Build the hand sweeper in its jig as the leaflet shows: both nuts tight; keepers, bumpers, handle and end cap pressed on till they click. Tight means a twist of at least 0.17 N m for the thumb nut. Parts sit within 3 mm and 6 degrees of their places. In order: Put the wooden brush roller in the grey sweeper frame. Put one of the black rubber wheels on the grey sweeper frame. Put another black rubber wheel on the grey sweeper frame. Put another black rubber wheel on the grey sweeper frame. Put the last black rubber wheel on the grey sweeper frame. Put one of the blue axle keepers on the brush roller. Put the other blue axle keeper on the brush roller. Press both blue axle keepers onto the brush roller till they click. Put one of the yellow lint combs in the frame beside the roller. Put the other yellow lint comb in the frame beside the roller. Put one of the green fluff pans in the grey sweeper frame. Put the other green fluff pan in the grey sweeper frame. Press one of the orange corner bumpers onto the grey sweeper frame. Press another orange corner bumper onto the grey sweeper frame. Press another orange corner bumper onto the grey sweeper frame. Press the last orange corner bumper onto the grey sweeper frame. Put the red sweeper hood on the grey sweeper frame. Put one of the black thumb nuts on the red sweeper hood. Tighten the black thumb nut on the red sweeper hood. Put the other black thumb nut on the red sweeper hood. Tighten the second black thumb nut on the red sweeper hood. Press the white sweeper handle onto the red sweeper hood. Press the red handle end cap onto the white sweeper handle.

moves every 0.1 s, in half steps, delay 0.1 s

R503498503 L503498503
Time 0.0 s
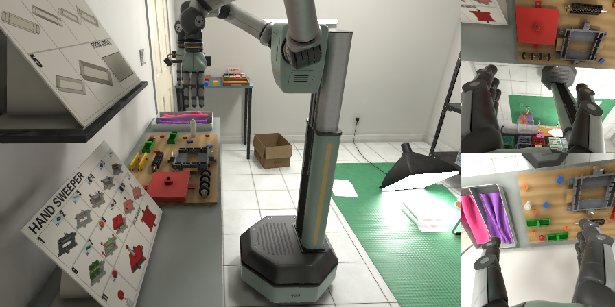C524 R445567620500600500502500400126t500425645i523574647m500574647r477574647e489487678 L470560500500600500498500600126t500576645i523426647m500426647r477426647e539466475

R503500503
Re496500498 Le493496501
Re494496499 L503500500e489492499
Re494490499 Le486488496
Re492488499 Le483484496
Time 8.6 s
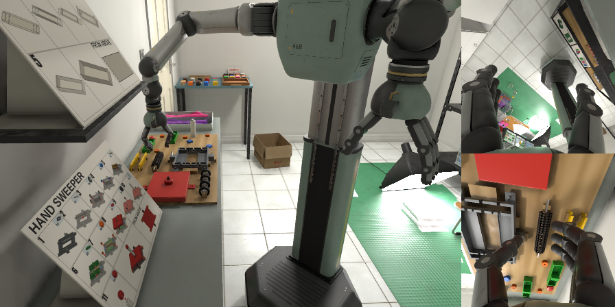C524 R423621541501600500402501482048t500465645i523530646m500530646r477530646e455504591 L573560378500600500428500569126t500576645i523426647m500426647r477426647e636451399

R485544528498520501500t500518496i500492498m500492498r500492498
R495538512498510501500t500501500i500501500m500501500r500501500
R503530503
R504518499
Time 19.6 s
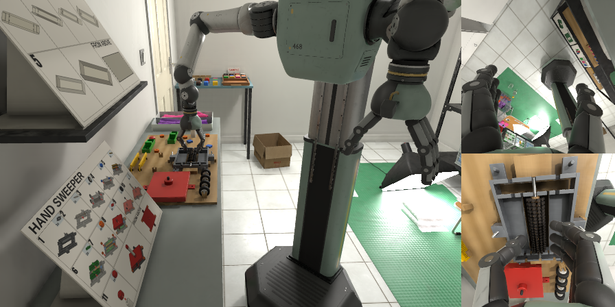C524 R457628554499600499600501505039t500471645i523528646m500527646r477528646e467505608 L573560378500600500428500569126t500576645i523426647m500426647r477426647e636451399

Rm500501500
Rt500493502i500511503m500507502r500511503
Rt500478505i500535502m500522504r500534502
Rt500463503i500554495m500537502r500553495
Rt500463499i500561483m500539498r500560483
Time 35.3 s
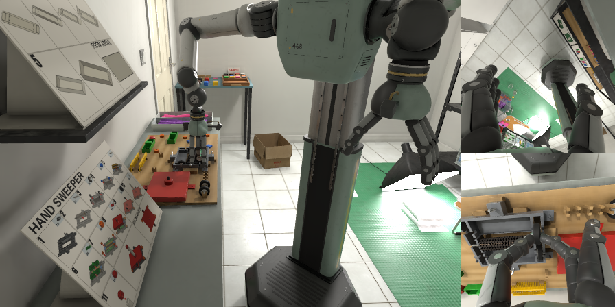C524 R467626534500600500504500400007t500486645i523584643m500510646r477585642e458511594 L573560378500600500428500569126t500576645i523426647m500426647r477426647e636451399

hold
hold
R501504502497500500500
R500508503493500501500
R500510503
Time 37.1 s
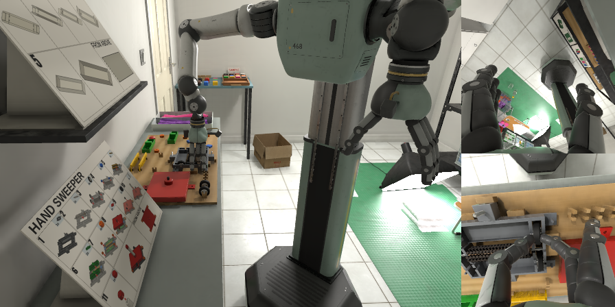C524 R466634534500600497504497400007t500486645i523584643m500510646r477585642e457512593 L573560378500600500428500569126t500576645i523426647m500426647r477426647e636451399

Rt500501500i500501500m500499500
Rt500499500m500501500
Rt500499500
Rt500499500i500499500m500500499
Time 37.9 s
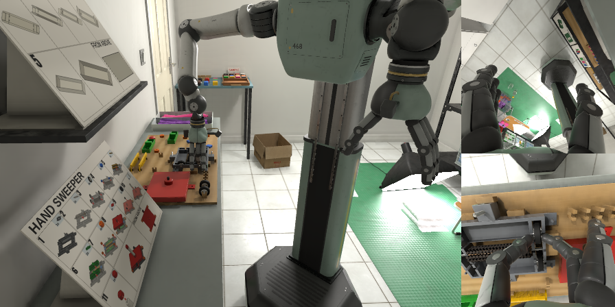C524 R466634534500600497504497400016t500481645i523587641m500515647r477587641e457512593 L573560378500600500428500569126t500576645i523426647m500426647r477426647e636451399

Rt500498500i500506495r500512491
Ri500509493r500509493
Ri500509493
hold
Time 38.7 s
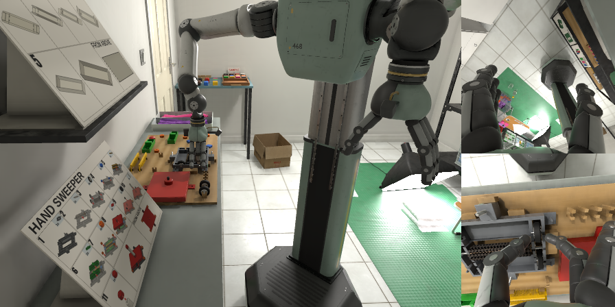C524 R467632534500600497504497400024t500478645i523602630m500519647r477600631e457512593 L573560378500600500428500569126t500576645i523426647m500426647r477426647e636451399

R506460482
R510466455
R520478421503500500500
R524484394
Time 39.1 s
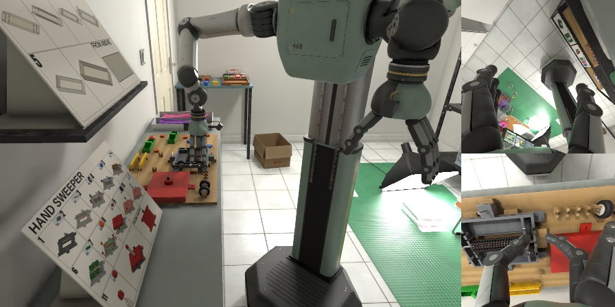C524 R468625527500600497504497400024t500478645i523602630m500519647r477600631e456511592 L573560378500600500428500569126t500576645i523426647m500426647r477426647e636451399

R525486380504500499500e453520368
R523488387e467516363
R521490394503500500500
R517502421
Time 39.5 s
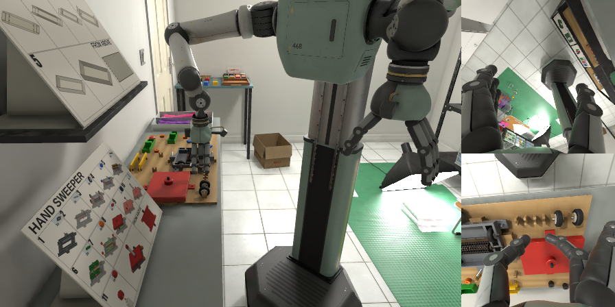C524 R473622503500600500504500400024t500478645i523602630m500519647r477600631e448515566 L572560377500600500428500569126t500576645i523426647m500426647r477426647e636451399

R513518453
R506530482500500500500
R502534496
R501526502
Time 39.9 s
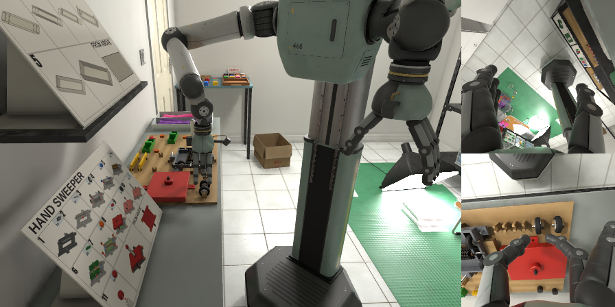C524 R475627493500600500503500400024t500478645i523602630m500519647r477600631e447519552 L573560378500600500428500569126t500576645i523426647m500426647r477426647e636451399

R501512502
R501502502
hold
hold
hold
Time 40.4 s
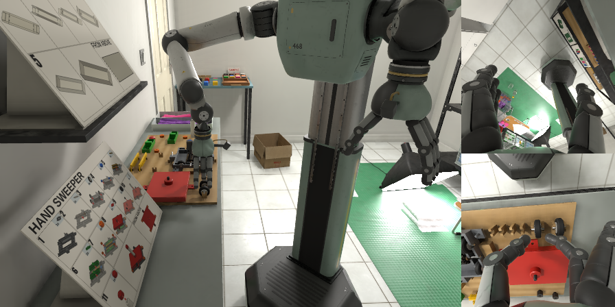C524 R475629493500600500504500400024t500478645i523602630m500519647r477600631e448521551 L573560378500600500428500569126t500576645i523426647m500426647r477426647e636451399

hold
hold
R501512502t500504500m500497500r500502498
R501524502t500505500m500495500
R501524502t500505500
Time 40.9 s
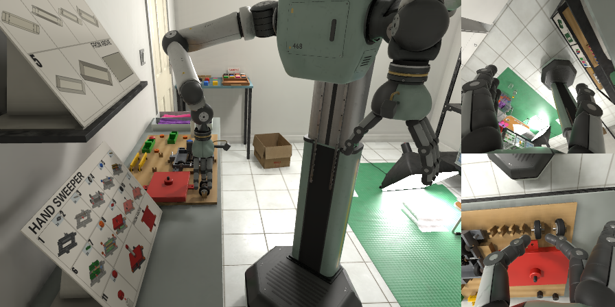C524 R475631493500600500504500400022t500479645i523602630m500518647r477600632e448522551 L573560378500600500428500569126t500576645i523426647m500426647r477426647e636451399

R500516500t500505500m500495500r500503497
R501508502t500505500m500495500
R501502502t500505500m500495500
Rt500505500m500495500
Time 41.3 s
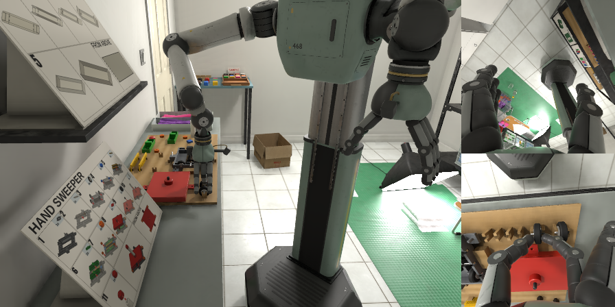C524 R475635493500600500504500400011t500485645i523602630m500513647r477599632e448524550 L573560378500600500428500569126t500576645i523426647m500426647r477426647e636451399

Rt500502499m500497498r500503497
Rt500504498i500499501m500492496r500502498
R501496502t500507496i500495504m500487494r500498502
R501482502t500508496i500492507r500495504
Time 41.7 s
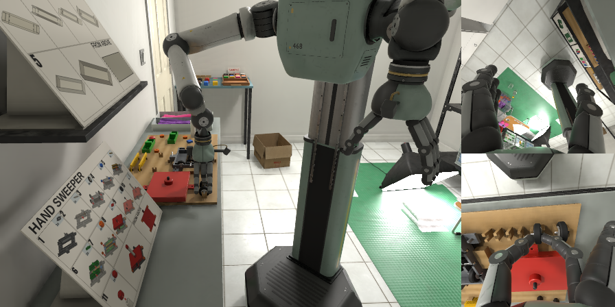C524 R475635493500600500504500400009t500486645i523602630m500512646r477598633e448524550 L573560378500600500428500569126t500576645i523426647m500426647r477426647e636451399

R500466503t500508497m500487495r500494505
R499460511i500494505r500494504e494474508
R495462525i500493505r500495503
R485470551r500497502
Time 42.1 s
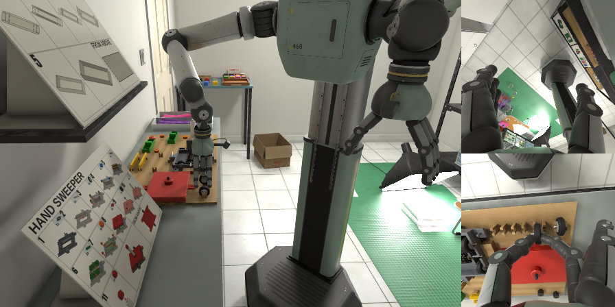C524 R475628494500600500504500400007t500486645i523594637m500511646r477591639e447521552 L573560378500600500428500569126t500576645i523426647m500426647r477426647e636451399

R475478580
R468484602i500497502r500502499
R461488613i500497502
R459490614
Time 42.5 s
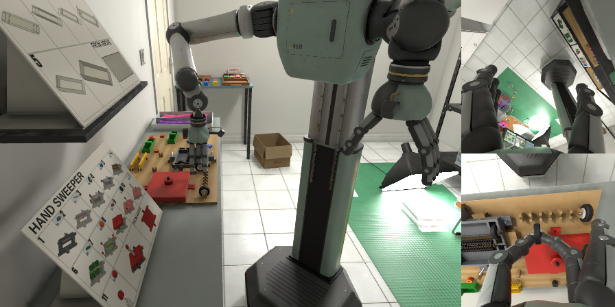C524 R469623512500600500504500400007t500486645i523589640m500511646r477587641e448515569 L573560378500600500428500569126t500576645i523426647m500426647r477426647e636451399

R463490612
R463488612
R461486613
R458486613
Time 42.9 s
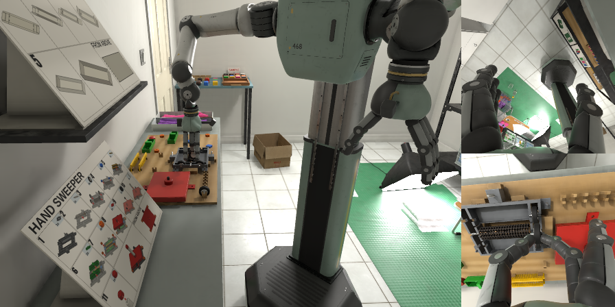C524 R460621536500600500504500400007t500486645i523587641m500511646r477588640e458509595 L573560378500600500428500569126t500576645i523426647m500426647r477426647e636451399

R458488610
R463490612
R467492608e559480555 Le496500498
R472496591
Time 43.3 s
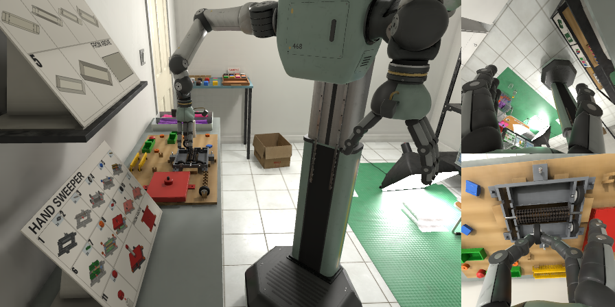C524 R451619560500600500504500400007t500486645i523587641m500511646r477588640e471502612 L573560378500600500428500569126t500576645i523426647m500426647r477426647e636451399

R480504566
R489518543
R495528522
R498530510501500502500
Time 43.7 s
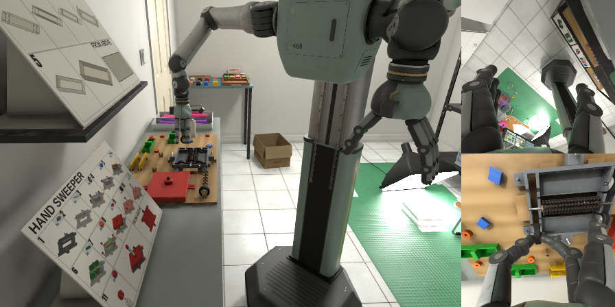C524 R446622573500600500504500400007t500486645i523587641m500511646r477588640e478500619 L573560378500600500428500569126t500576645i523426647m500426647r477426647e636451399

R500526503
R503514500
hold
hold
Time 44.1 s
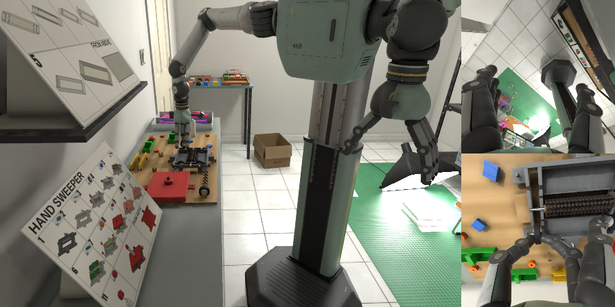C524 R446627574500600500504500400007t500486645i523587641m500511646r477588640e475501616 L572560378500600500428500569126t500576645i523426647m500426647r477426647e636451399

R503498500
hold
hold
hold
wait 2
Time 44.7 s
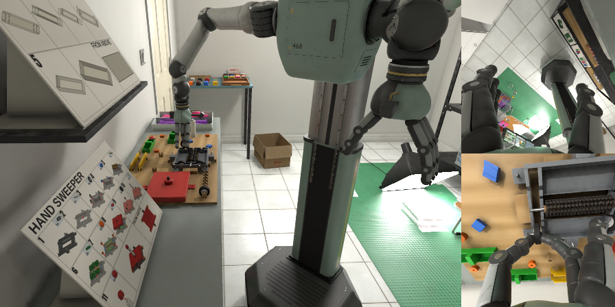C524 R446626574500600500504500400007t500486645i523587641m500511646r477588640e475501616 L573560378500600500428500569126t500576645i523426647m500426647r477426647e636451399

hold
hold
R502498499
hold
hold
R503498500
hold
hold
R504498502
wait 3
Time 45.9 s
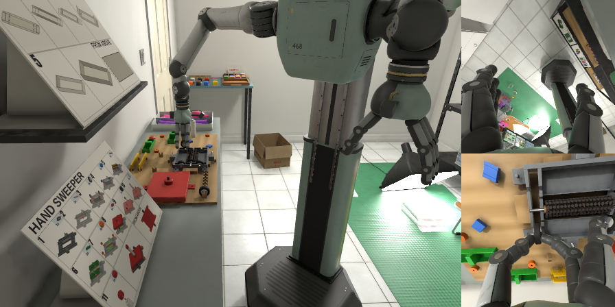C524 R446626573500600500504500400007t500486645i523587641m500511646r477588640e475501617 L573560378500600500428500569126t500576645i523426647m500426647r477426647e636451399

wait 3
R501500502496500501500
R501502502493500501500
R503506503494500499500
R503508500
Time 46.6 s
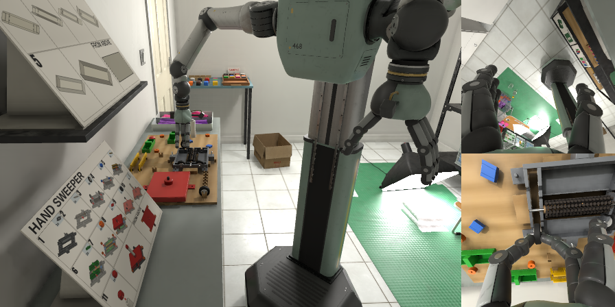C524 R446627574500600497504497400007t500486645i523587641m500511646r477588640e476500617 L573560378500600500428500569126t500576645i523426647m500426647r477426647e636451399

R503512500
R503516500
R504518499
R506516501
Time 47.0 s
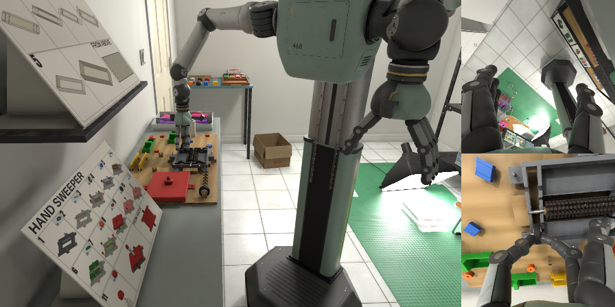C524 R446630574500600497504497400007t500486645i523587641m500511646r477588640e475501616 L573560378500600500428500569126t500576645i523426647m500426647r477426647e636451399

R503514500
R502510499
R502506499
R503504500
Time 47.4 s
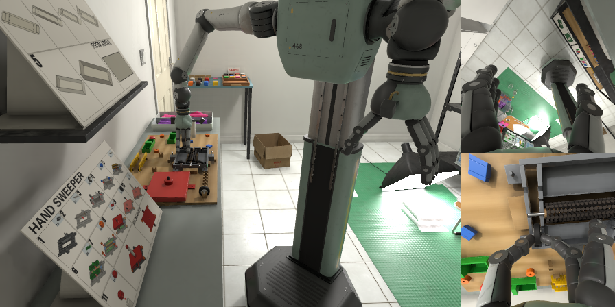C524 R446634573500600497504497400007t500486645i523587641m500511646r477588640e473502614 L573560378500600500428500569126t500576645i523426647m500426647r477426647e636451399

hold
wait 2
Rt500504499m500494498
Rt500499500m500499500
R501496502m500501500
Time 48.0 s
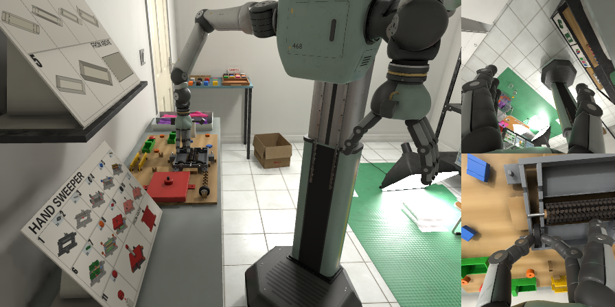C524 R447634573500600497504497400008t500486645i523587641m500511647r477588640e472502614 L573560378500600500428500569126t500576645i523426647m500426647r477426647e636451399

hold
Rt500499500m500501500
hold
Rt500495500i500501499m500505500r500501499
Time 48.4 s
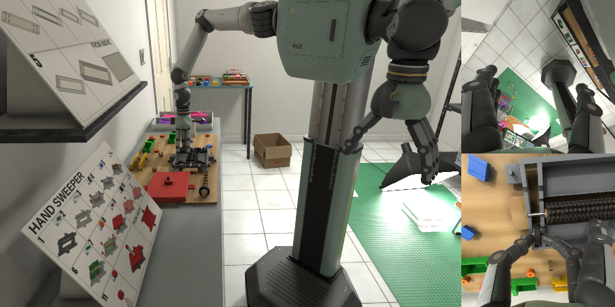C524 R446634574500600497504497400011t500484645i523587641m500513647r477588640e473502614 L573560378500600500428500569126t500576645i523426647m500426647r477426647e636451399

Rt500494500i500508494m500507500r500507495
Ri500512491r500509493
Rr500508494
Ri500509493
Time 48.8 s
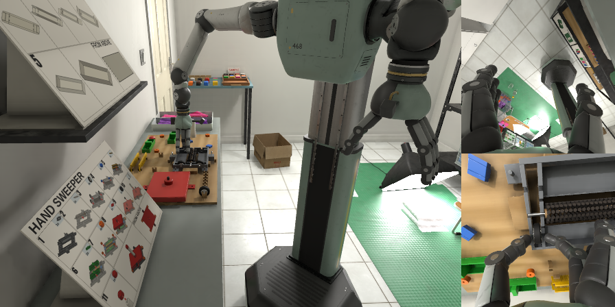C524 R446634573500600497504497400022t500479645i523595636m500519647r477593637e473502614 L573560378500600500428500569126t500576645i523426647m500426647r477426647e636451399

Ri500506495r500510492
R503498500
R503496500
R503484500i500501499r500504496
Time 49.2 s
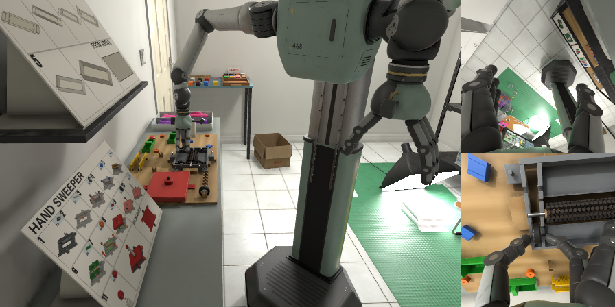C524 R446634573500600497504497400024t500478645i523602630m500520647r477600632e473502614 L573560378500600500428500569126t500576645i523426647m500426647r477426647e636451399

R504468499r500502498
R506460492r500502498
R507460481r500504496
R513472456r500504496
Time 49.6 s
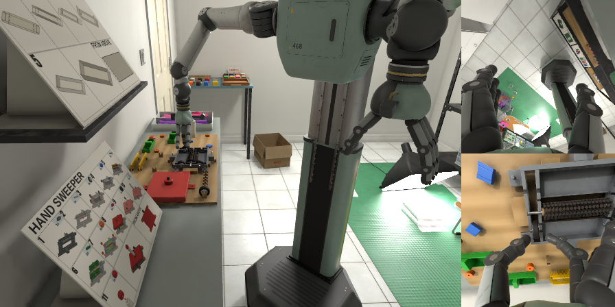C524 R447627572500600497504497400024t500478645i523602629m500520647r477600632e476500617 L573560378500600500428500569126t500576645i523426647m500426647r477426647e636451399

R524486423
R531494396502500499500
R534494384503500500500
R538492377
